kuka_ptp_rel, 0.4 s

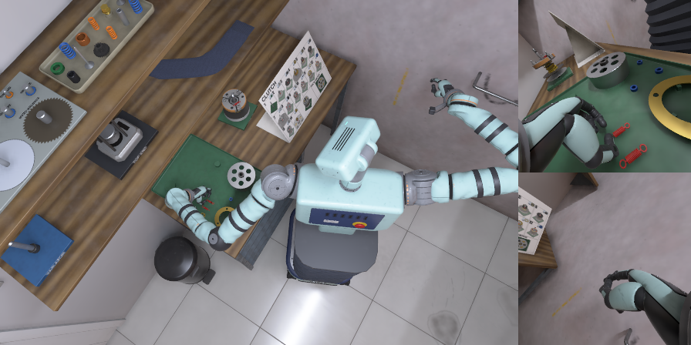R joints 44 108 -26 132 88 -59 71, 439 -317 1163, 26 2 -97, 96 9 26, 0, tips 28 65 80, 24 92 102, 4 34 54. L joints -45 40 44 84 130 -99 -45, 37 571 821, -17 -21 -96, -92 39 7, 6, tips 14 -26 91, 15 -53 92, 5 -36 62. Torso joints 289. Base. Camera -359 153 2351, 33 12 -93, 12 -99 -8

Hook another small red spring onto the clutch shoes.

R: PTP_REL {A1 -0.05, A2 0.11, A3 -0.02, A4 0.00, A5 -0.02, A6 0.16, A7 -0.05}
L: PTP_REL {A1 1.67, A2 -1.11, A3 -1.07, A4 -1.63, A5 -2.43, A6 0.74, A7 -2.16}
L: GRIP(5.7)
